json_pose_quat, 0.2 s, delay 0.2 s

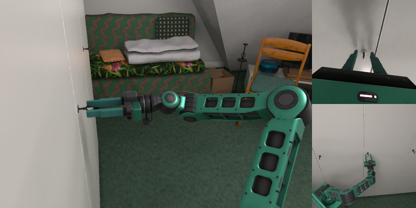R 839 -181 1161, 71 71 0, -71 71 0, 50. Camera 256 331 1643, 45 -72 -52, -84 -55 3
{"arm": {"position": [0.839, -0.181, 1.161], "rotation": [0.653, -0.272, 0.653, 0.270], "gripper": 0.050}}

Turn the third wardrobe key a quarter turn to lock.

{"arm": {"position": [0.827, -0.193, 1.161], "rotation": [0.652, -0.272, 0.654, 0.270], "gripper": 0.071}}
